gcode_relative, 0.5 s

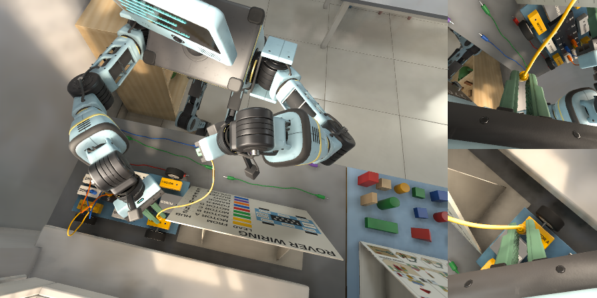R 687 79 873, 23 47 -85, 88 -47 -2, 12. L 502 149 1006, 0 -51 -86, 75 -57 34, 11. Base. Camera 713 252 1565, -38 -9 -92, -34 94 5

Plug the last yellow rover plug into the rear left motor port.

T1 G91 G1 X5.1 Y4.4 Z-40.5 A0.0 B0.5 C0.8 S0.0
T2 G91 G1 X10.0 Y-16.0 Z-38.0 A5.8 B-6.4 C-6.4 S0.0
